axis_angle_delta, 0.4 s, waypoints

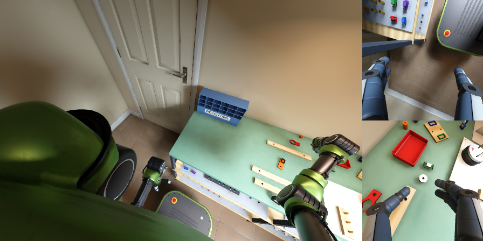R 712 -570 896, 10 -60 -79, -83 -49 26, 49, tips 0 -34 145, 12 33 146, -12 32 146. L 204 240 705, 26 4 -97, -95 -15 -26, 126, tips 0 75 145, 12 -74 147, -12 -74 147. Base. Camera 99 33 1577, 54 28 -79, 46 -89 0

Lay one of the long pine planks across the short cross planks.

right position: 1.5 8.3 -2.3; rotation: 0.73 -0.12 -0.67 35.5; gripper: 5.0; thumb: 0.0 0.0 0.0; index: 0.0 -0.1 0.0; middle: 0.0 0.0 0.0
left position: 0.0 0.0 0.0
